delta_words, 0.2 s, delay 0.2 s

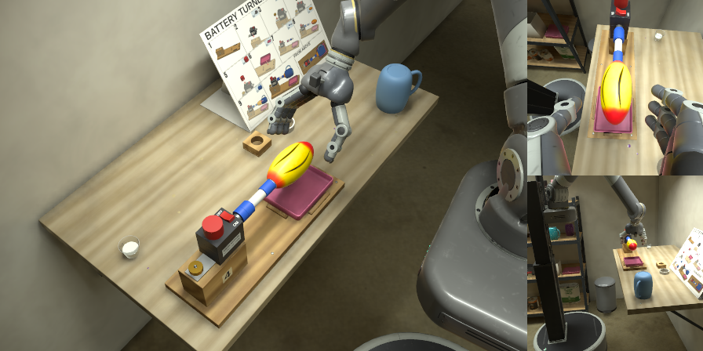R 67 866 829, -40 77 -50, -79 -1 62, 116, tips 0 -70 176, 30 69 178, 0 69 178, -30 69 178. Base. Camera 1056, -2 77 64, 100 3 0

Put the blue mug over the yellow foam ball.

R right 4 up 7 away 6 tipaway 0 open 2t500499500i500501500m500501500r500500500 B500500500
